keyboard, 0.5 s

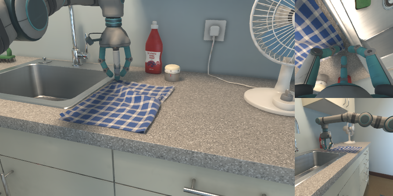R -118 258 864, 2 100 3, -19 -2 98, 32, tips 0 -26 179, 22 13 179, -22 13 179. Camera 1202, 0 39 92, 100 -1 0

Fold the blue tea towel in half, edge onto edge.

> d5 r24 w12 i5 l8 z25 thumb 0 -12 0 index 11 6 0 middle -11 6 0
